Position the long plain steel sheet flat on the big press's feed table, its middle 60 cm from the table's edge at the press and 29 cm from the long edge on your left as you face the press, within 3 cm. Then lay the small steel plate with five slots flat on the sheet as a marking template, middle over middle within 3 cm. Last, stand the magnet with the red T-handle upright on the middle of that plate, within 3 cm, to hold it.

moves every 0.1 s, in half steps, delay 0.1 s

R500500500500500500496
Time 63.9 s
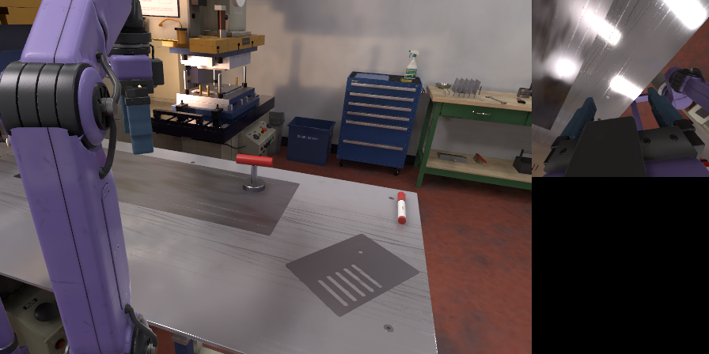C525 R452551386500600500545500411094e459521324

R507504499
R520510499500502500488
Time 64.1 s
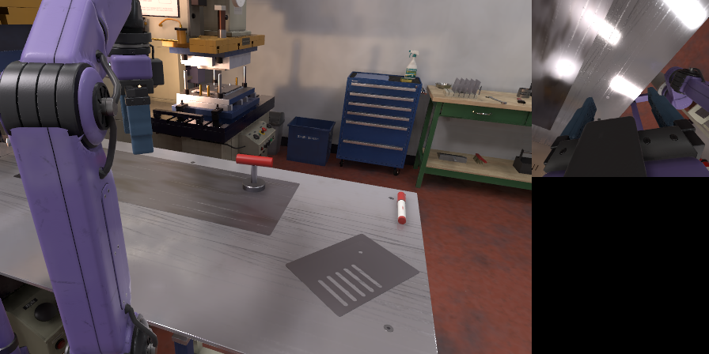C525 R452551386500600500545500411094e460521324

R540520497500506500500
R559530494500508500475
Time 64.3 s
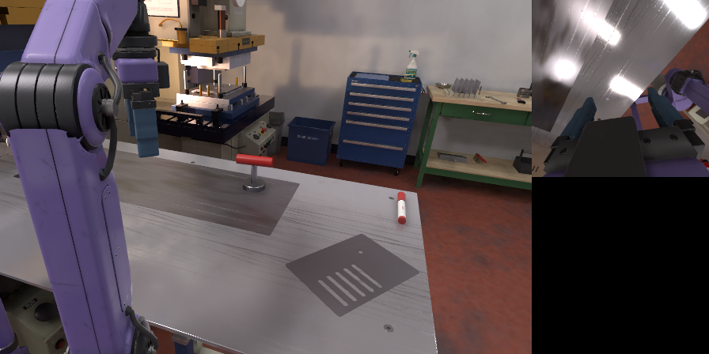C525 R456553385500600500543500410082e460521323

R579538493500508500500
R596546492500510500487
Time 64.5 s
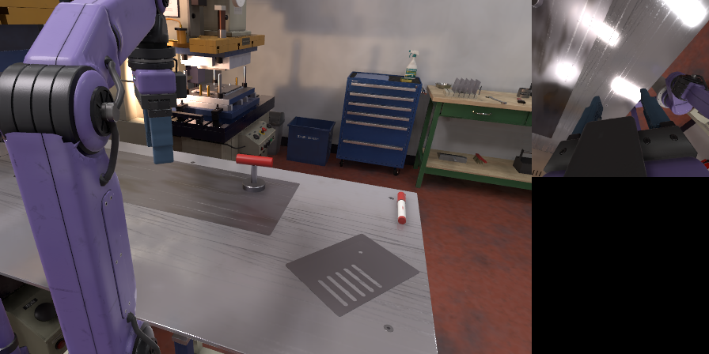C525 R465557385500600500540500408069e462521321

R606550491500512500500
R606552491502512499487
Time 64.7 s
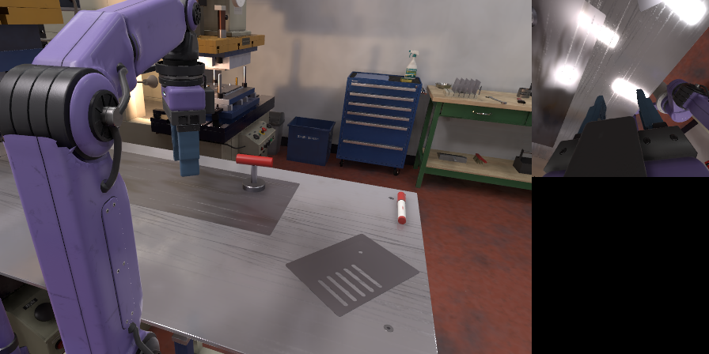C525 R477563384499600500536500407056e464521319

R606552491500512497500
R606552491499512498487
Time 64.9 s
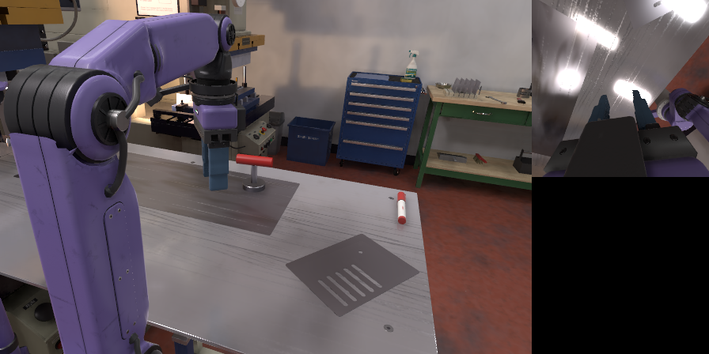C525 R488569383500600500531500405043e466521320

R606552491500514500500
R606552491502514499487
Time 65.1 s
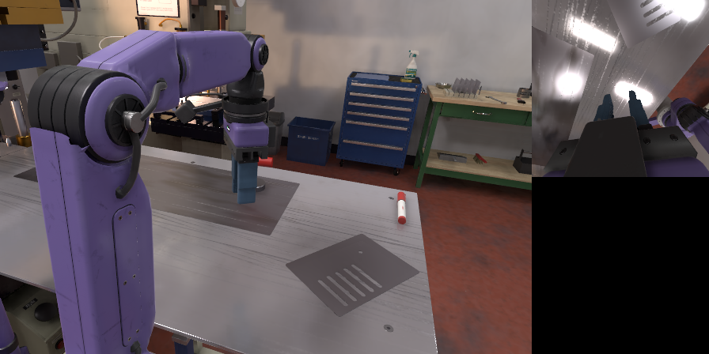C525 R500575382499600500526500404030e470522322

R608554491500512497500
R607552492499512498491
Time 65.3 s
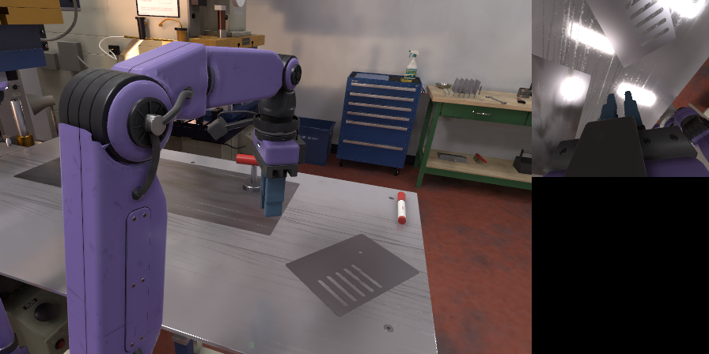C525 R512581381500600500522500402017e475523324

R604552492500512500500
R603552493502512499494
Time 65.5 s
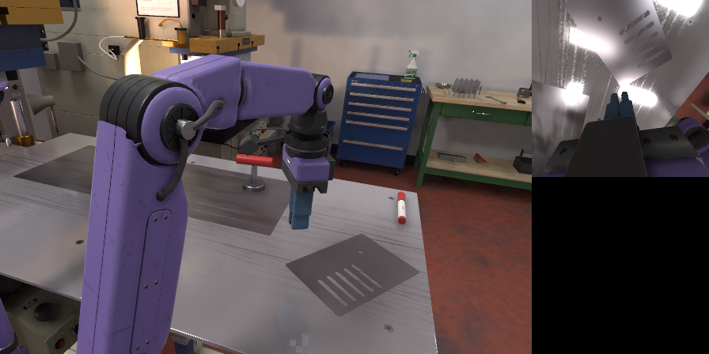C525 R524587380499600499517500402006e481525328

R594550493500510497500
R580544495500506497500
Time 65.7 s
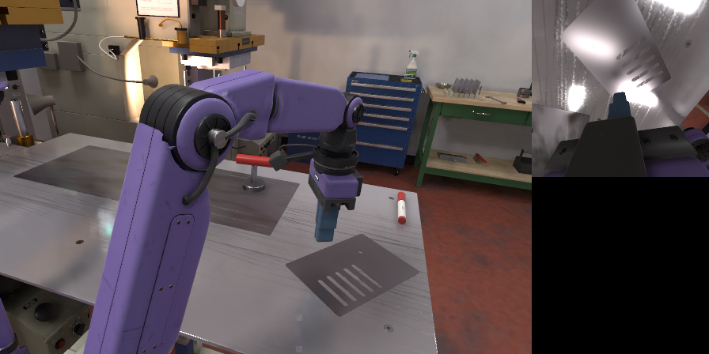C525 R534593379500600499513500401000e488528331

R561536497502504499500
R538526499
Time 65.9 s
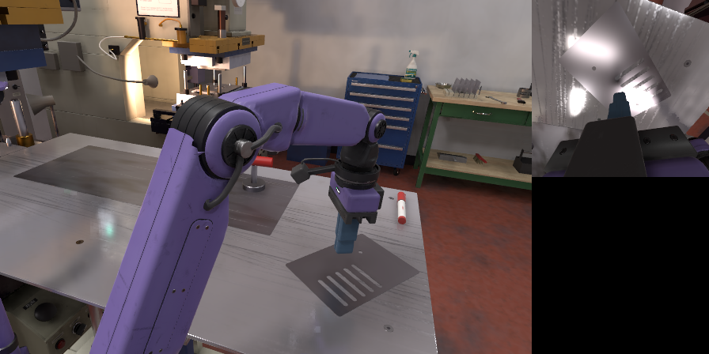C525 R542597378500600500512500401000e493530333

R521516500
hold
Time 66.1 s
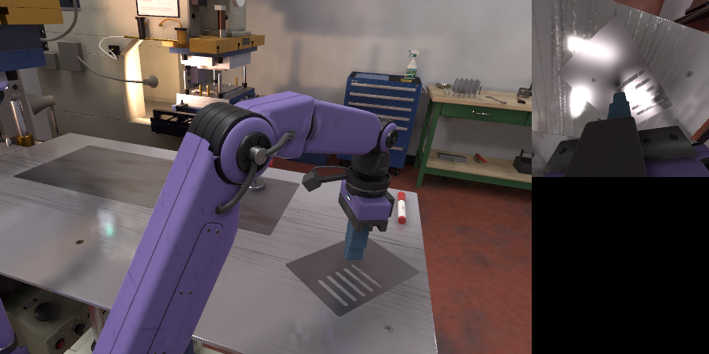C525 R544599378500600500512500401000e495531334

hold
hold
hold
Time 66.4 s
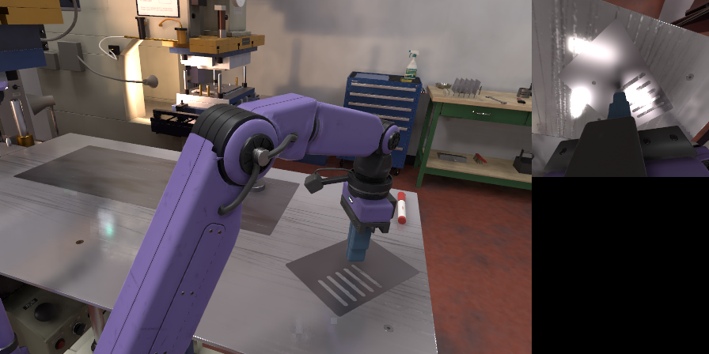C525 R544599378500600500511500401000e495531334

R500512500
R500524500
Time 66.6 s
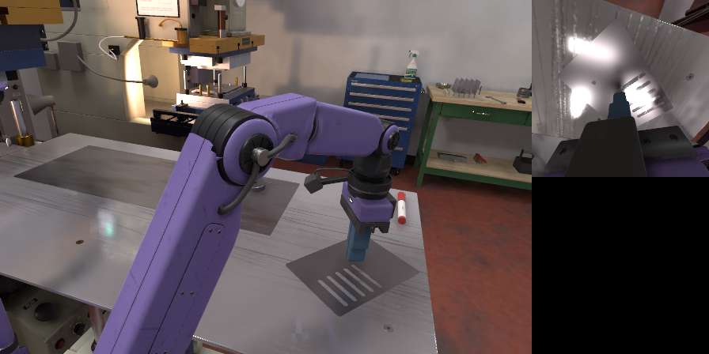C525 R544600378500600500512500401000e495531334

R500528500
R500526497
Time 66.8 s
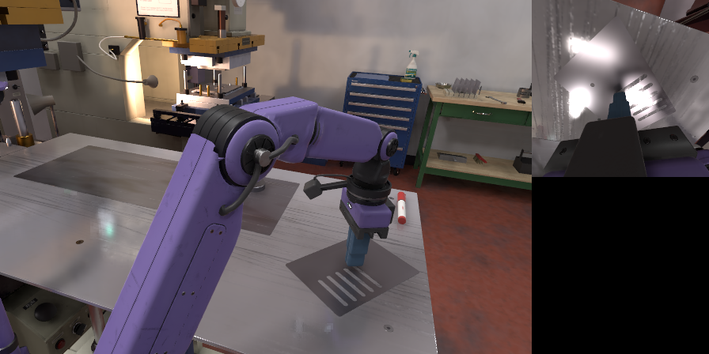C525 R544603378500600500512500401000e495532334

R501516489
R502506475
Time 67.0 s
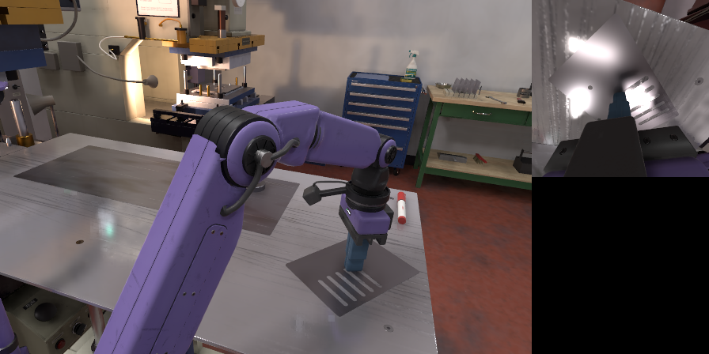C525 R544604378500600501512500401000e495531333

R506506455
R507506444
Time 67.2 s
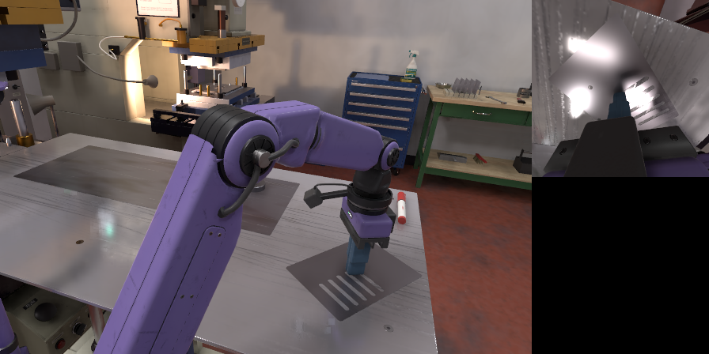C525 R545604373500600501512501401000e495531331

R507506438
R506506439
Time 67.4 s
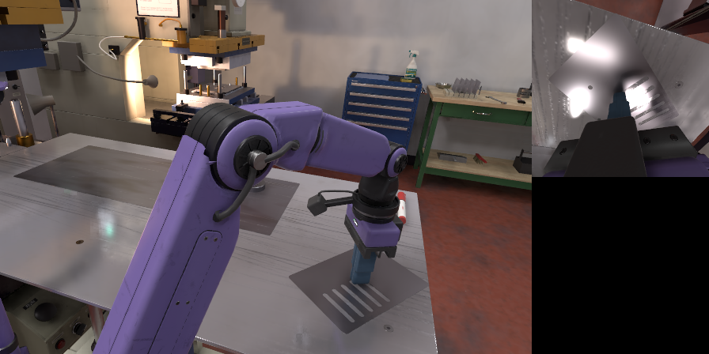C525 R546604367500600501512501401000e494529327

R505506448e500496466
R503506463
